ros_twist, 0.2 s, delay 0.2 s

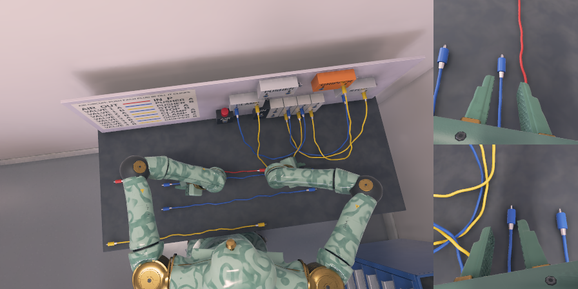R 466 -281 75, 24 -66 -71, -94 -35 1, 30. L 393 226 74, 0 70 -71, 100 0 0, 30. Base. Camera 269 65 1305, 23 1 -97, 4 -100 0

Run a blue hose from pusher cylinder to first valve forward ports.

right_twist: {linear: {x: -0.002, y: -0.001, z: -0.011}, angular: {x: 0.00, y: -0.01, z: -0.03}}
right_gripper: {position: 0.030}
left_twist: {linear: {x: -0.002, y: 0.003, z: -0.008}, angular: {x: -0.01, y: 0.00, z: 0.03}}
left_gripper: {position: 0.030}
cmd_vel: {linear: {x: 0.000, y: 0.000}, angular: {z: 0.00}}
